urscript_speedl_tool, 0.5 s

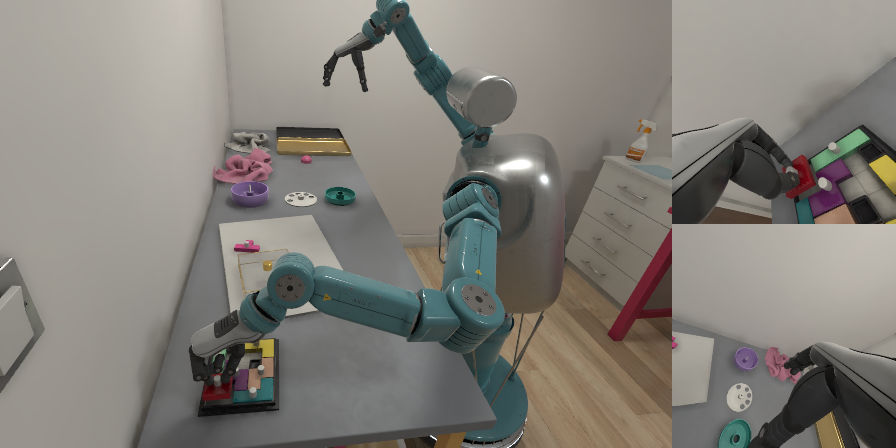R 39 176 1100, 0 100 0, -91 0 41, 96, tips 15 -12 123, 21 106 124, 4 106 125. L -157 530 401, -7 100 -6, 94 9 32, 1, tips 15 -35 124, 16 -58 126, 7 -44 69. Camera 584, 3 50 87, 100 -7 0

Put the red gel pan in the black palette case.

speedl(in_tool([0.000, 0.000, 0.000, 0.00, 0.00, 0.00]), a=5) # right
rq_move(0) # right
set_thumb([0.000, 0.000, 0.000]) # right
set_index([0.000, 0.000, 0.000]) # right
set_middle([0.000, 0.000, 0.000]) # right
speedl(in_tool([-0.004, 0.003, 0.010, 0.04, 0.00, 0.02]), a=5) # left
rq_move(255) # left
set_thumb([0.000, 0.000, 0.000]) # left
set_index([0.000, 0.000, 0.000]) # left
set_middle([0.000, 0.000, 0.000]) # left
